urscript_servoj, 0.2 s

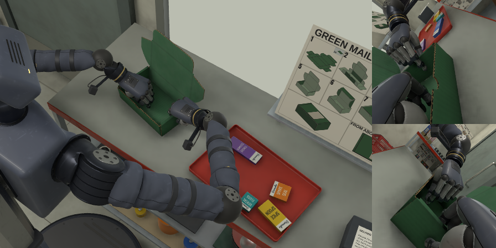R joints 47 49 -69 91 118 -40 -83, 505 -117 40, 20 34 -92, 1 94 35, 0, tips 15 38 123, 16 58 125, 7 45 63, -10 43 56, -22 42 51. L joints 42 33 -63 94 78 -44 -49, 501 16 22, 20 -20 -96, -6 97 -22, 5, tips 13 -31 125, 16 -59 125, 6 -44 74, -10 -40 66, -22 -39 59. Torso joints 735. Base. Camera -229 -676 1370, 46 32 -83, 58 -81 1
servoj([0.8128, 0.8591, -1.2124, 1.5958, 2.0565, -0.7005, -1.4483]) # right
rq_move(255) # right
set_thumb([0.015, 0.038, 0.123]) # right
set_index([0.016, 0.058, 0.125]) # right
set_middle([0.007, 0.045, 0.063]) # right
set_ring([-0.010, 0.043, 0.056]) # right
set_little([-0.022, 0.042, 0.051]) # right
servoj([0.7271, 0.5807, -1.1030, 1.6409, 1.3526, -0.7654, -0.8529]) # left
rq_move(241) # left
set_thumb([0.013, -0.031, 0.125]) # left
set_index([0.016, -0.059, 0.125]) # left
set_middle([0.006, -0.044, 0.074]) # left
set_ring([-0.010, -0.040, 0.066]) # left
set_little([-0.022, -0.039, 0.059]) # left
set_torso([0.735])
set_base([0.000, 0.000, 0.0000])

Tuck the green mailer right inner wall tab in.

servoj([0.8081, 0.8413, -1.2145, 1.5702, 2.0609, -0.7124, -1.4649]) # right
set_thumb([0.016, 0.052, 0.118]) # right
set_index([0.018, 0.043, 0.119]) # right
servoj([0.7178, 0.5785, -1.1078, 1.6282, 1.3592, -0.7647, -0.8561]) # left
rq_move(232) # left
set_thumb([0.022, -0.028, 0.126]) # left
set_index([0.016, -0.060, 0.126]) # left
set_middle([0.006, -0.043, 0.074]) # left
set_little([-0.021, -0.039, 0.060]) # left
set_torso([0.734])
set_base([0.000, 0.000, 0.0002])
